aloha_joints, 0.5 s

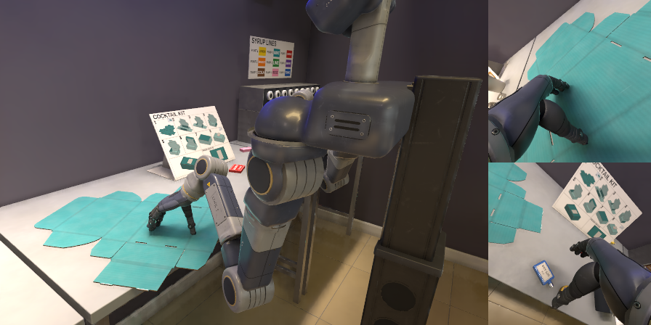R joints 60 48 -32 120 46 -115 8, 416 -332 1048, 0 0 -100, 100 0 0, 96, tips 15 -12 123, 21 106 124, 4 106 125, -13 107 122, -28 104 102. L joints -21 19 -7 106 -26 -97 39, 477 91 895, 3 1 -100, -94 -34 -3, 96, tips 17 11 123, 21 -106 124, 4 -109 125, -13 -107 122, -28 -104 102. Torso joints 580. Base. Camera -129 650 1368, 52 -79 -31, -83 -56 4
[-0.372, 0.333, -0.126, 1.854, -0.446, -1.687, 0.677, 1.00, 0.017, 0.011, 0.123, 0.021, -0.106, 0.124, 0.004, -0.109, 0.125, -0.013, -0.107, 0.122, -0.028, -0.104, 0.102, 1.045, 0.838, -0.562, 2.095, 0.801, -2.012, 0.144, 1.00, 0.015, -0.012, 0.123, 0.021, 0.106, 0.124, 0.004, 0.106, 0.125, -0.013, 0.107, 0.122, -0.028, 0.104, 0.102, 0.580, 0.000, 0.000, 0.000]

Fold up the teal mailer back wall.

[-0.354, 0.227, -0.133, 1.973, -0.390, -1.655, 0.562, 1.00, 0.013, 0.013, 0.123, 0.021, -0.106, 0.124, 0.004, -0.104, 0.126, -0.013, -0.107, 0.122, -0.028, -0.104, 0.102, 1.044, 0.839, -0.561, 2.094, 0.801, -2.013, 0.144, 1.00, 0.015, -0.012, 0.123, 0.021, 0.106, 0.124, 0.004, 0.106, 0.125, -0.013, 0.107, 0.122, -0.028, 0.104, 0.102, 0.580, 0.000, 0.000, 0.000]
